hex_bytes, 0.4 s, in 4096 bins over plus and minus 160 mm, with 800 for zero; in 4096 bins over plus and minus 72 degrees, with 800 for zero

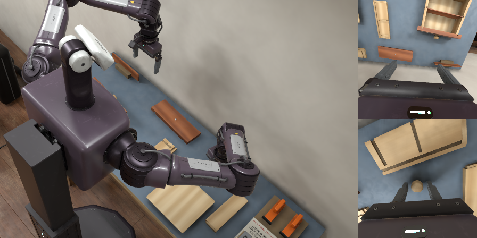R 331 1347 793, -1 100 0, 53 1 -85, 50. L 8 1059 1111, 0 100 0, -73 0 69, 110. Base. Camera 1367, 10 78 62, 99 -13 0

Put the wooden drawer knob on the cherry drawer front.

7F87FB80F8028047FFE7B800800800800800800000800800800
